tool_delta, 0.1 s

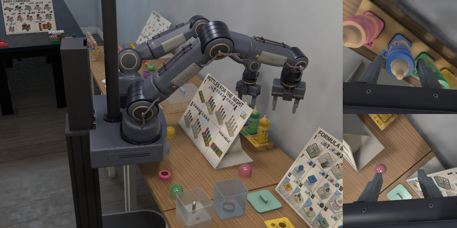R 441 629 1251, 8 96 28, 97 0 -26, 62. L 391 824 1652, 0 100 0, 78 0 -62, 60. Base. Camera 954, 1 47 88, 100 -3 0

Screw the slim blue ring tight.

R500500500 L501500499500500444500 B500500500
